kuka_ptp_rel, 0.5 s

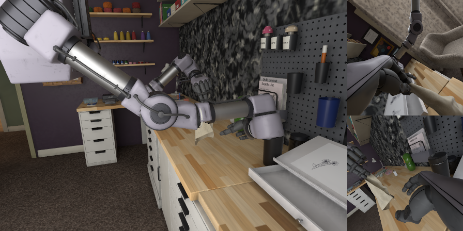R joints 44 2 49 69 -89 -13, 590 -55 220, -53 71 -46, 80 60 0, 50, tips 15 14 125, 23 79 125, 5 80 126, -11 40 66, -27 38 60. L joints 32 2 98 69 -105 -70, 543 84 313, 19 -43 -88, 19 90 -40, 0, tips 14 -40 125, 21 -51 125, 5 -50 126, -12 -41 59, -27 -39 54. Torso joints 592. Base. Camera 231 -769 495, 19 95 -26, 98 -21 -4

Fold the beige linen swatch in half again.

R: PTP_REL {A1 1.47, A2 -0.52, A3 -1.96, A4 -0.83, A5 0.05, A6 -0.99}
R: GRIP(50.2)
L: PTP_REL {A1 0.29, A2 0.38, A3 -0.70, A4 2.78, A5 -1.35, A6 -3.41}
